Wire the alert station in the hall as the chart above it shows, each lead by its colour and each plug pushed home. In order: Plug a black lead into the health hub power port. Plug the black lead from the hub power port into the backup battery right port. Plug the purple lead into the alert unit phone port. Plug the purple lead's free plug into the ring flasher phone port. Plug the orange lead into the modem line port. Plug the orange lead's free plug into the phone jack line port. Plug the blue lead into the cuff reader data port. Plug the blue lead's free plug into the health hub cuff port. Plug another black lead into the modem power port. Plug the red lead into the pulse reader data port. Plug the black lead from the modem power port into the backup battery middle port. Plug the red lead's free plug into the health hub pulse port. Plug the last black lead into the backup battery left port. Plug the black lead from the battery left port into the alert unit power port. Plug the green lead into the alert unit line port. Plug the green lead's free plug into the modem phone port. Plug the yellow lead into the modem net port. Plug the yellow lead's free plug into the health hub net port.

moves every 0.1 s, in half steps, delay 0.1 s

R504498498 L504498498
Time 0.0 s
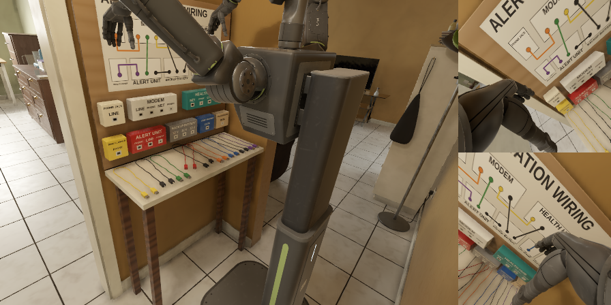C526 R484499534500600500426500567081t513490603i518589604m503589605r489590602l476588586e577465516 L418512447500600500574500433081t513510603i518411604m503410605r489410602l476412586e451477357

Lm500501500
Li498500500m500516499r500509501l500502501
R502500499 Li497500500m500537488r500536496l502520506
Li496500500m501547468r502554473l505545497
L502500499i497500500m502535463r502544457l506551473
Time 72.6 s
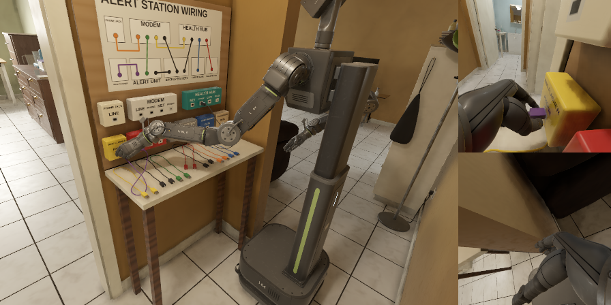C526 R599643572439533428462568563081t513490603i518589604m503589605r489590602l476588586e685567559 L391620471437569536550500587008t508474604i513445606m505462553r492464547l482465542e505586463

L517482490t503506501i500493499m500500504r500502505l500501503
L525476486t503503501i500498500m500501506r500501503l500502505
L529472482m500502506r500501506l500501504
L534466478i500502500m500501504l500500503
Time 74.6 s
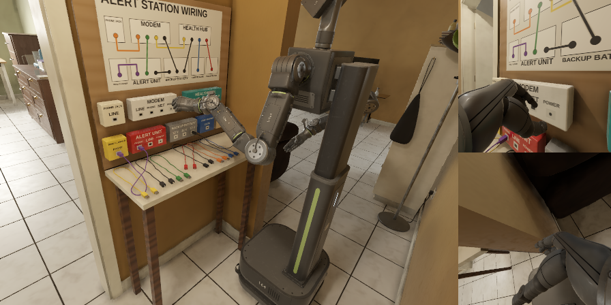C526 R599643572439533428462568563081t513490603i518589604m503589605r489590602l476588586e685567559 L445576518448554566583548527017t512481605i513440605m505464562r492466555l482467550e533594442

L591468605492546526500e477492498
L563482572495532518500
L531492534497518508500
L509498509
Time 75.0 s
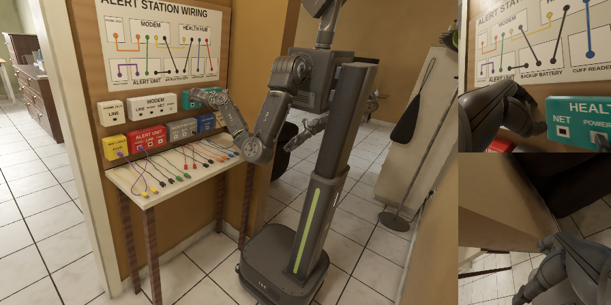C526 R599643572439533428462568563081t513490603i518589604m503589605r489590602l476588586e685567559 L460571535457551574579560505017t512481605i513440605m505464562r492466555l482467550e530594442

hold
hold
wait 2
L499500498
hold
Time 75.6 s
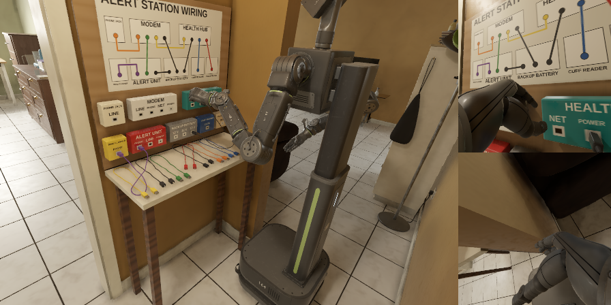C526 R599643572439533428462568563081t513490603i518589604m503589605r489590602l476588586e685567559 L460571535458551575580561503017t512481605i513440605m505464562r492466555l482467550e529593442

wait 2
L534500539495516509500
L570500580491534518500
L596500605487546524500
L604498608487550528500e454490524
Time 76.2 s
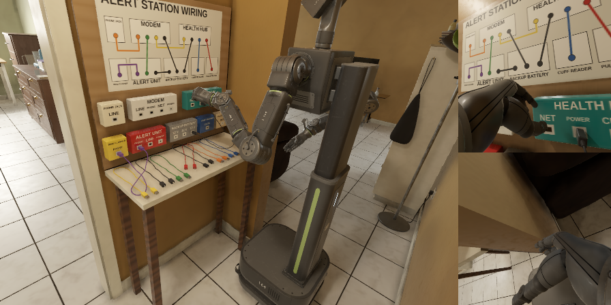C526 R599643572439533428462568563081t513490603i518589604m503589605r489590602l476588586e685567559 L465571542462551577577564495017t512481605i513440605m505464562r492466555l482467550e528593443

L607500606488552530500e444484526
L609504601488554530500
L612520593486558531500
L613538582481562531500
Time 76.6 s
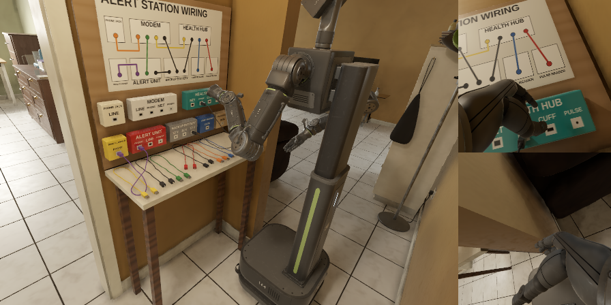C526 R599643572439533428462568563081t513490603i518589604m503589605r489590602l476588586e685567559 L484572562478553582558575468017t512481605i513440605m505464562r492466555l482467550e519592449

L611564558479566530500
L605586530475570527500
L594596493474576521500
L578596459475580516500
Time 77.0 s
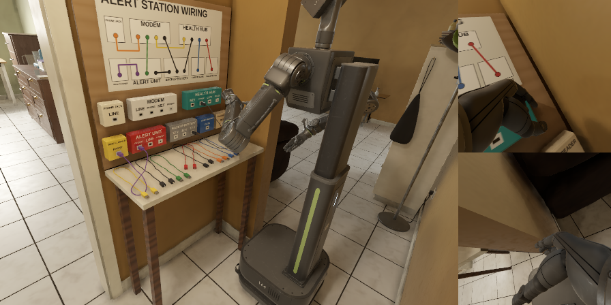C526 R599643573439533428462568563081t513490603i518589604m503589605r489590602l476588586e685567559 L505582575499561579525577441017t512481605i513440605m505464562r492466555l482467550e506585453

L554578422475578507500
L527556392476572500500
L494532370474564492500e423344472
L470514360474556488500
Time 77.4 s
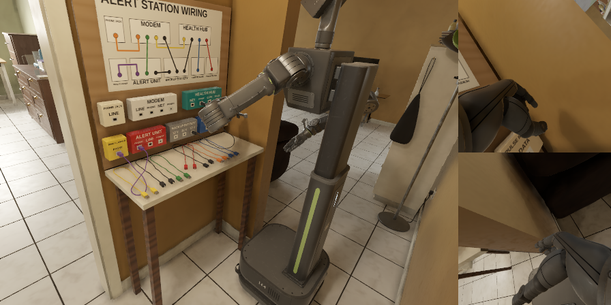C526 R599643573439533428462568563081t513490603i518589604m503589605r489590602l476588586e685567559 L518597564528572563488568428017t512481605i513440605m505464562r492466555l482467550e487563450

L444500361474546488500
L425492367474538488500
L410490374471530489500
L407496378467526491500
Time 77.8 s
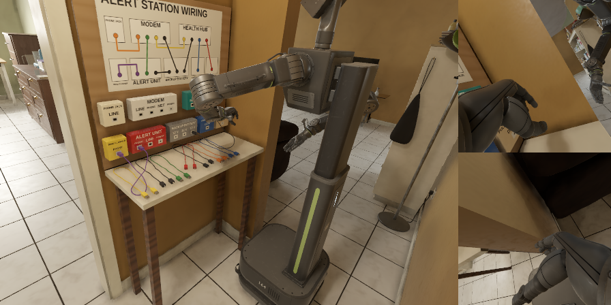C526 R599643572439533428462568563081t513490603i518589604m503589605r489590602l476588586e685567559 L511598539549577541470559425017t512481605i513440605m505464562r492466555l482467550e482542442

L410518383461526492500
L415544390453528493500
L428574408442530494500
L445598429437534497500
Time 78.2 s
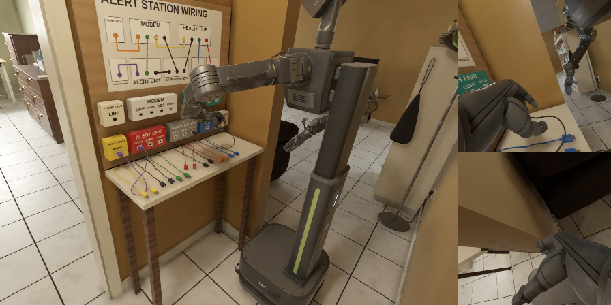C526 R599643572439533428462568563081t513490603i518589604m503589605r489590602l476588586e685567559 L495601517558580515461544419017t512481605i513440605m505464562r492466555l482467550e482536437

L467608458439534502500e473532612
L485606483447534505500e482538621
L499592498458530509500
L507574506467526509500
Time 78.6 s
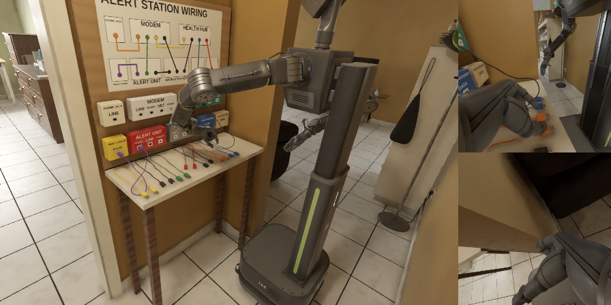C526 R598643572439533428462568563081t513490603i518589604m503589605r489590602l476588586e685567559 L487620506558577475445515418017t512481605i513440605m505464562r492466555l482467550e478541455

L509546505
L505520502491508504500
hold
hold
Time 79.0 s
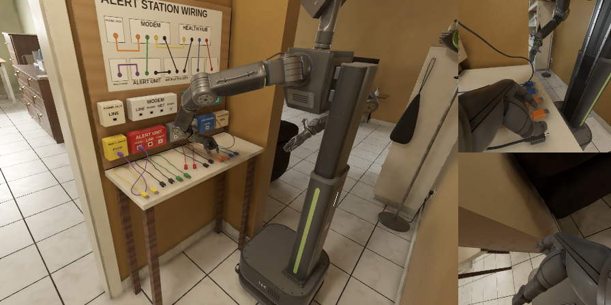C526 R599643573439533428462568563081t513490603i518589604m503589605r489590602l476588586e686567559 L488630506552574457436501423017t512481605i513440605m505464562r492466555l482467550e478546467

L500498500501500502500
hold
hold
L512510503
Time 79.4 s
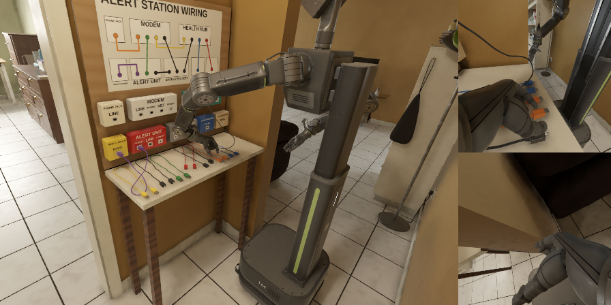C526 R599643572439533428462568563081t513490603i518589604m503589605r489590602l476588586e686567559 L488630506551574457435500424017t512481605i513440605m505464562r492466555l482467550e478546467

L524520509
L533526513
L533526513
L523528511
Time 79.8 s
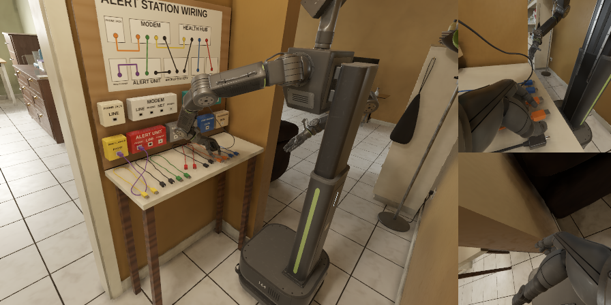C526 R599643572439533428462568563081t513490603i518589604m503589605r489590602l476588586e686567559 L491633508551574457435500424017t512481605i513440605m505464562r492466555l482467550e478548468

L510528507
L501522502
L500516500t501497500i500502500
L501508497t501495500i500505500
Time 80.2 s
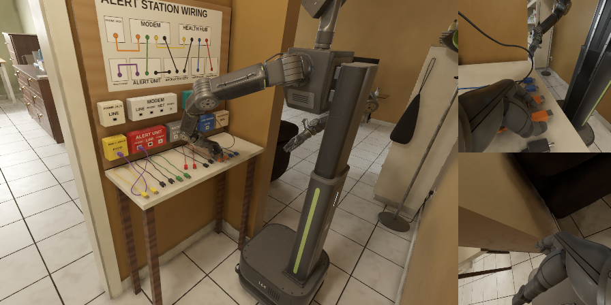C526 R599643572439533428462568563081t513490603i518589604m503589605r489590602l476588586e686567559 L494638509551574457435500424017t512481605i513440605m505464562r492466555l482467550e480552471

L503504496t500495500
L503502496t500495500i500505500
L503502496t500496500i500505500
Lt500496500i500505500
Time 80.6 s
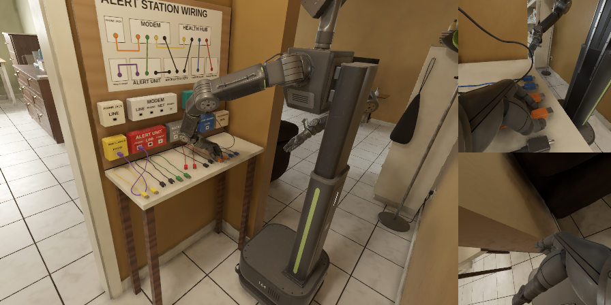C526 R599643572439533428462568563081t513490603i518589604m503589605r489590602l476588586e686567559 L494639509551574457435500424009t513476605i513445605m505464562r492466555l482467550e480553471

L504500498t500496500i501505500
L504498498t500497499i501503499
L503494496t501490497i502510497m500500499r500500498l500500499
L501484497t502483493i503516493m500500497l500500498
